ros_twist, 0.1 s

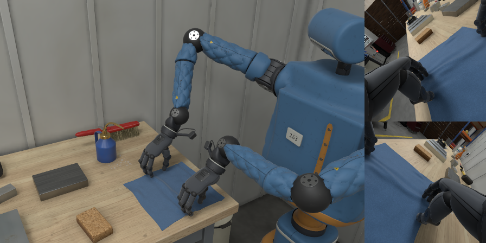R 459 -369 19, 1 0 -100, 100 6 1, 43, tips 17 16 124, 26 77 125, 6 76 125, -15 77 121. L 449 -150 20, 1 -4 -100, -100 -4 -1, 43, tips 17 -17 124, 26 -77 125, 6 -76 125, -15 -77 121. Camera 951 518 742, -50 -74 -45, -84 54 3

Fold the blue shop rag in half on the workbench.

right_twist: {linear: {x: -0.006, y: 0.003, z: 0.000}, angular: {x: 0.00, y: 0.00, z: 0.00}}
right_gripper: {position: 0.043}
right_thumb: {thumb_x: 0.000, thumb_y: 0.000, thumb_z: 0.000}
right_index: {index_x: 0.000, index_y: 0.000, index_z: 0.000}
right_middle: {middle_x: 0.000, middle_y: 0.000, middle_z: 0.000}
right_ring: {ring_x: 0.000, ring_y: 0.000, ring_z: 0.000}
left_twist: {linear: {x: -0.001, y: 0.003, z: -0.015}, angular: {x: 0.00, y: 0.00, z: 0.00}}
left_gripper: {position: 0.043}
left_thumb: {thumb_x: 0.000, thumb_y: 0.000, thumb_z: 0.000}
left_index: {index_x: 0.000, index_y: 0.000, index_z: 0.000}
left_middle: {middle_x: 0.000, middle_y: 0.000, middle_z: 0.000}
left_ring: {ring_x: 0.000, ring_y: 0.000, ring_z: 0.000}
